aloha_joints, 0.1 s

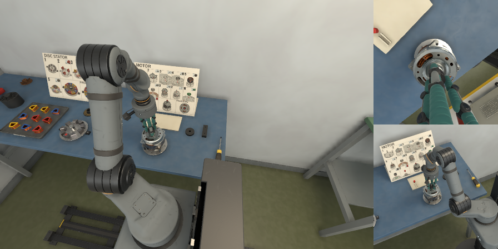R joints 28 57 27 116 -11 43 -5, 232 -406 145, 0 -2 -100, -100 -1 0, 32. Torso joints 855. Base. Camera -46 92 815, 12 -64 -76, -98 -18 0
[0.481, 0.989, 0.465, 2.021, -0.199, 0.744, -0.094, 0.25, 0.855, 0.000, 0.000, 0.000]

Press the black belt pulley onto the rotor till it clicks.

[0.481, 0.990, 0.462, 2.022, -0.194, 0.745, -0.100, 0.12, 0.855, 0.000, 0.000, 0.000]
